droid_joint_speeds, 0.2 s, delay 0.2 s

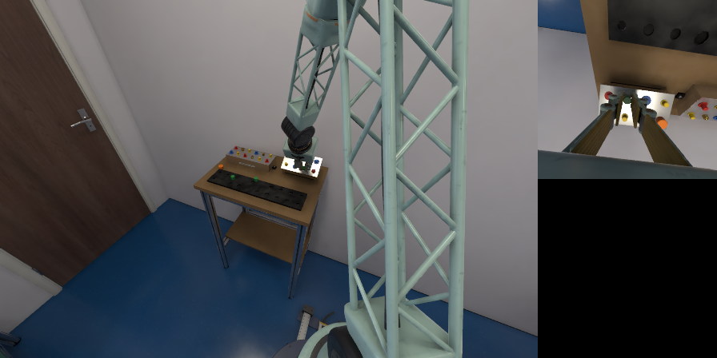R joints 13 28 129 -112 19 140, 723 -260 969, 40 -40 -82, 70 71 0, 19. Torso joints 82. Base. Head -21 39. Camera 60 179 1523, 72 -28 -63, -36 -93 0

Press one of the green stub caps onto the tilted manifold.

[0.00, 0.01, 0.00, -0.03, 0.00, 0.03, 0.91, 0.000, 0.000, 0.000, 0.00, 0.00, 0.00]
